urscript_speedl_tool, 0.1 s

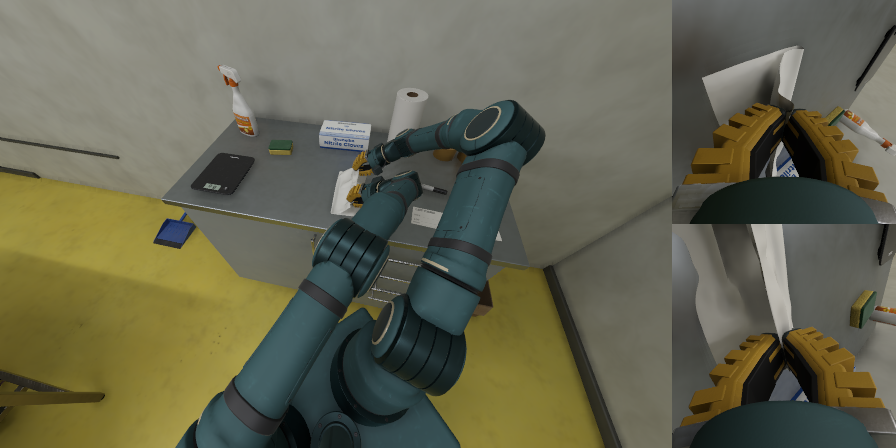R 83 547 663, -72 66 20, -66 -75 10, 0. L 59 548 510, -66 65 38, -66 -74 11, 0. Camera 606, 0 80 60, 100 0 0

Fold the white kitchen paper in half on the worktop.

speedl(in_tool([0.000, 0.000, 0.000, 0.00, 0.00, 0.00]), a=5) # right
rq_move(253) # right
speedl(in_tool([0.000, 0.000, 0.000, 0.00, 0.00, 0.00]), a=5) # left
rq_move(255) # left
